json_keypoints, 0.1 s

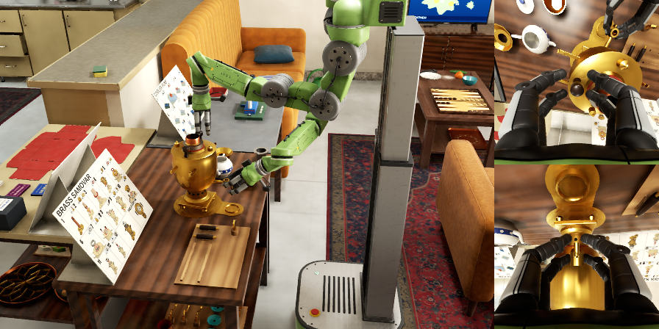R 494 141 113, 78 -12 -61, 15 99 0, 13, tips 19 -14 147, 18 14 147, -18 16 147, -18 -15 147. L 604 50 298, 0 0 -100, -18 98 0, 30, tips 18 23 146, 18 -23 146, -18 -23 147, -18 24 146. Base. Camera 162 1730 1111, 14 -86 -49, -99 -15 -2
{"right": {"points": [399.5, 155.3, 186.2, 491.2, 124.9, 113.2, 496.1, 157.1, 113.2], "thumb": [18.7, -14.2, 146.6], "index": [18.4, 14.4, 146.9], "middle": [-18.4, 15.5, 146.6], "ring": [-18.4, -15.2, 146.5]}, "left": {"points": [604.8, 50.2, 418.0, 599.9, 74.3, 297.9, 608.9, 25.4, 298.0], "thumb": [18.3, 23.0, 146.5], "index": [18.4, -22.8, 146.1], "middle": [-18.4, -22.9, 146.6], "ring": [-18.4, 23.7, 146.4]}, "base": [0.0, 0.0, 0.000]}

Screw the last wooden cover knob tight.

{"right": {"points": [397.6, 155.9, 186.9, 489.4, 125.4, 114.1, 494.4, 157.8, 114.1], "index": [18.4, 14.8, 146.9], "middle": [-18.4, -20.3, 125.7], "ring": [-18.4, 19.7, 125.6]}, "left": {"points": [608.2, 43.3, 418.8, 592.5, 62.7, 298.8, 623.3, 23.0, 298.8], "thumb": [18.3, 22.8, 146.6], "index": [18.4, -22.8, 146.3], "middle": [-18.4, -22.9, 146.3], "ring": [-18.4, 24.9, 146.5]}}
